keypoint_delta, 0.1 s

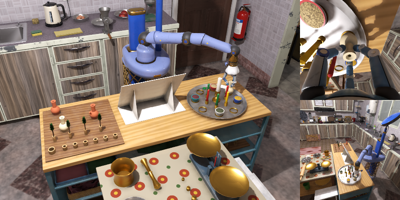R 573 1088 1677, 7 100 -5, 96 -8 -27, 21, tips 0 -21 147, 16 8 148, -14 7 147. Base. Camera 1176, 0 59 81, 100 0 0

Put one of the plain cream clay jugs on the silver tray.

R500501500496499501505499498t500499499i502501499m498501499 B500500500
